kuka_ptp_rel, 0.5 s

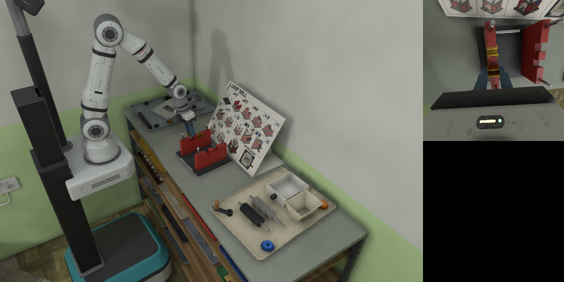R joints 14 13 134 -18 22 0, 450 -127 121, 17 -17 -97, 1 -99 17, 25. Torso joints 493. Base. Camera -183 -1237 1018, 45 66 -60, 83 -56 0

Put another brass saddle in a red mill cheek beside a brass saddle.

PTP_REL {A1 0.54, A2 0.22, A3 0.59, A4 -1.39, A5 -0.65, A6 0.78}
GRIP(0.0)
